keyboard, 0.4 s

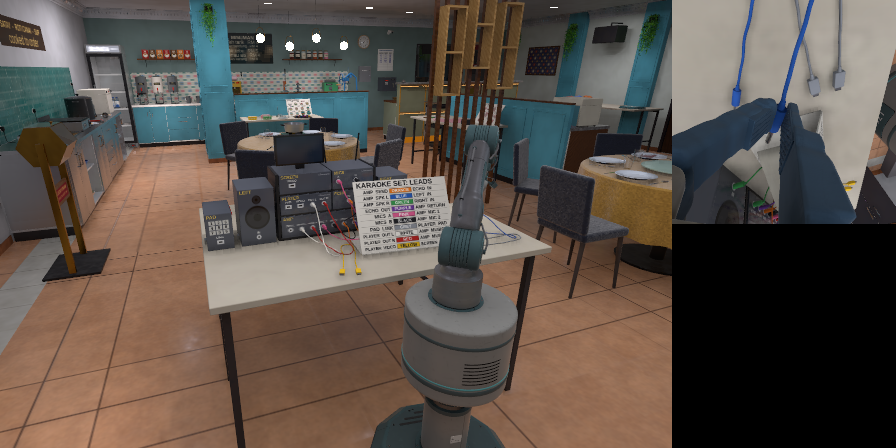R 589 588 1697, -22 96 -15, -23 -21 -95, 10. Base. Camera 1511, 0 36 93, 100 1 0

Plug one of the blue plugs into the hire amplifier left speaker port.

> d27 r36 s13 i4 l4 x10
